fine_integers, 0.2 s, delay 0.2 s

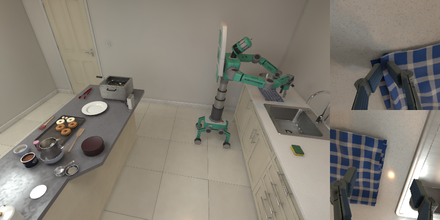R 656 -193 101, 5 0 -100, 0 -100 0, 91. L 688 117 21, 11 0 -99, 0 -100 0, 9. Base. Camera -382 -2172 1107, -15 80 -58, 98 19 1
65582,-19279,10131,-31393,-21,-752,9078,68766,11669,2092,31334,34,1667,900,0,0,0

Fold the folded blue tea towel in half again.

65585,-19253,10134,-31396,-21,-754,9077,68765,11931,2145,31340,29,1635,6,15,0,-1
